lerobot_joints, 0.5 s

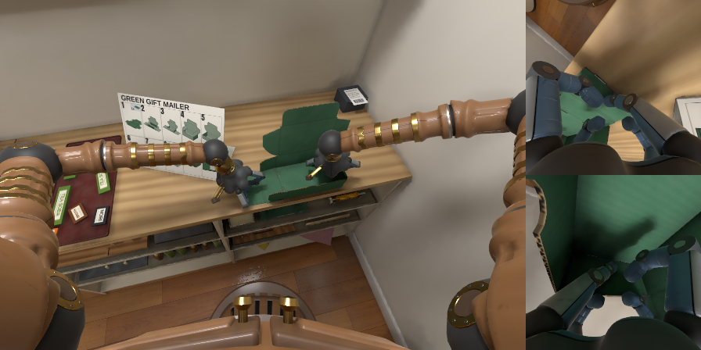R joints 42 88 -127 112 48 -70 95, 647 -275 40, 33 -28 -90, 93 -8 36, 18, tips 0 -4 181, 35 0 133, 0 34 132, -34 -1 127. L joints 48 70 -117 113 60 -60 0, 551 85 6, 8 -26 -96, -27 92 -27, 2, tips 0 -12 168, 34 0 132, 0 -34 133, -34 0 132. Torso joints 443. Base. Head 1 57. Camera 99 5 824, 54 1 -84, 2 -100 0
{"right_j1.pos": 41.8, "right_j2.pos": 88.5, "right_j3.pos": -127.4, "right_j4.pos": 111.8, "right_j5.pos": 48.3, "right_j6.pos": -70.2, "right_j7.pos": 94.5, "right_grip.pos": 9, "right_thumb_x.pos": 0.0, "right_thumb_y.pos": -3.9, "right_thumb_z.pos": 180.8, "right_index_x.pos": 34.7, "right_index_y.pos": -0.1, "right_index_z.pos": 132.5, "right_middle_x.pos": 0.2, "right_middle_y.pos": 34.1, "right_middle_z.pos": 131.8, "right_ring_x.pos": -33.9, "right_ring_y.pos": -0.9, "right_ring_z.pos": 126.9, "left_j1.pos": 48.0, "left_j2.pos": 70.2, "left_j3.pos": -116.5, "left_j4.pos": 113.4, "left_j5.pos": 60.1, "left_j6.pos": -59.9, "left_j7.pos": 0.4, "left_grip.pos": 1, "left_thumb_x.pos": 0.0, "left_thumb_y.pos": -12.0, "left_thumb_z.pos": 168.3, "left_index_x.pos": 33.8, "left_index_y.pos": 0.0, "left_index_z.pos": 131.9, "left_middle_x.pos": 0.2, "left_middle_y.pos": -33.8, "left_middle_z.pos": 132.5, "left_ring_x.pos": -34.3, "left_ring_y.pos": 0.1, "left_ring_z.pos": 132.2, "t1.pos": 442.5, "forward.pos": 0.0, "left.pos": 0.0, "turn_left.pos": 0.0, "pan.pos": 1.2, "tilt.pos": 57.3}

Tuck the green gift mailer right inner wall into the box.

{"right_j1.pos": 43.3, "right_j2.pos": 87.6, "right_j3.pos": -128.3, "right_j4.pos": 111.9, "right_j5.pos": 45.0, "right_j6.pos": -69.3, "right_j7.pos": 96.4, "right_grip.pos": 0, "right_thumb_x.pos": 0.0, "right_thumb_y.pos": 16.1, "right_thumb_z.pos": 167.8, "right_index_x.pos": 34.7, "right_index_y.pos": -0.7, "right_index_z.pos": 132.4, "right_middle_x.pos": -0.1, "right_middle_y.pos": 34.2, "right_middle_z.pos": 131.9, "right_ring_x.pos": -43.5, "right_ring_y.pos": -8.4, "right_ring_z.pos": 146.3, "left_j1.pos": 46.7, "left_j2.pos": 70.8, "left_j3.pos": -116.9, "left_j4.pos": 112.7, "left_j5.pos": 60.6, "left_j6.pos": -60.8, "left_j7.pos": 1.4, "left_grip.pos": 25, "left_thumb_x.pos": 0.0, "left_thumb_y.pos": 35.8, "left_thumb_z.pos": 191.2, "left_index_x.pos": 33.9, "left_index_y.pos": -0.1, "left_index_z.pos": 131.8, "left_middle_x.pos": 0.3, "left_middle_y.pos": -34.4, "left_middle_z.pos": 133.2, "left_ring_x.pos": -34.4, "left_ring_y.pos": 0.2, "left_ring_z.pos": 132.1, "t1.pos": 440.2, "forward.pos": 0.0, "left.pos": 0.1, "turn_left.pos": 0.0, "pan.pos": 1.1, "tilt.pos": 57.3}
